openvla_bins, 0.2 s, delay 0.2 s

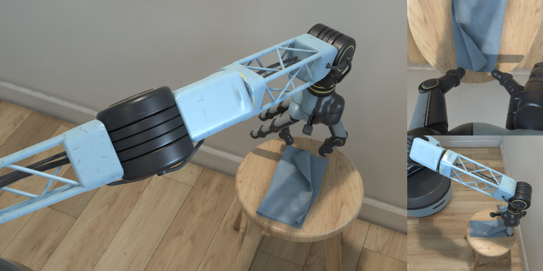R 246 19 1311, 1 68 74, -91 -29 28, 59, tips 0 -34 177, 30 124 158, 0 48 178, -30 125 157. Camera 1480, -3 -68 -73

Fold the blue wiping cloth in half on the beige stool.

120 128 128 128 119 114 44 128 133 128 128 128 128 128 122 128 128 128 128
